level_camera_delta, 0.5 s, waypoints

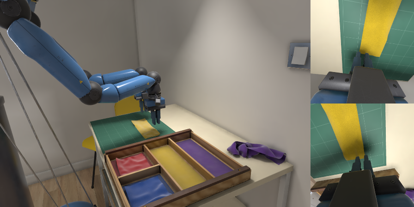R -23 422 1012, 0 100 0, 93 0 37, 13. L -97 421 1203, -1 100 0, -93 -1 -36, 13. Base. Camera 1286, -2 31 95, 100 7 0

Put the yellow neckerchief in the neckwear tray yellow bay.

R443472483500499500531 L446472473501500499531 B500500500
